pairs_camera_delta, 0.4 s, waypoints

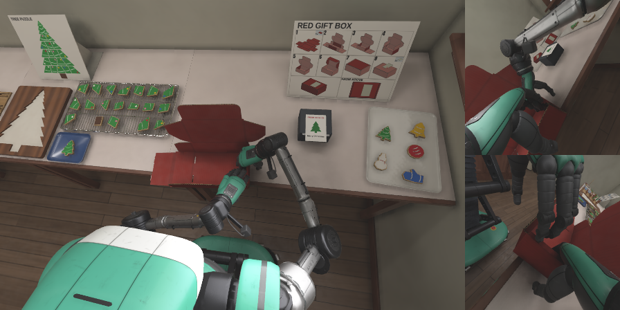R 75 52 995, 21 37 91, -98 8 19, 32, tips 15 24 124, 21 71 126, 4 71 126, -12 71 121, -28 73 109. L 20 119 899, 6 12 99, -51 85 -7, 81, tips 15 1 124, 21 -97 125, 4 -95 125, -12 -95 122, -28 -96 107. Base. Camera 1764, -12 -37 -92

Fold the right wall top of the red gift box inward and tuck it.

R: position x=+3 y=+1 z=+4 rotation rx=-0.2 ry=+0.7 rz=-0.2 grip=+2 thumb thumb_x=+0 thumb_y=+0 thumb_z=+0 index index_x=+0 index_y=+6 index_z=+0 middle middle_x=+0 middle_y=-1 middle_z=-1 little little_x=+0 little_y=+0 little_z=+0 | L: position x=+1 y=+2 z=+8 rotation rx=-1.6 ry=-1.1 rz=+0.7 grip=-16 thumb thumb_x=+0 thumb_y=+1 thumb_z=+0 index index_x=+2 index_y=+9 index_z=+2 middle middle_x=+0 middle_y=+0 middle_z=+0 ring ring_x=+0 ring_y=+0 ring_z=+0 little little_x=+0 little_y=-1 little_z=-1 | base forward=+0 left=+0 turn_left=+0.0
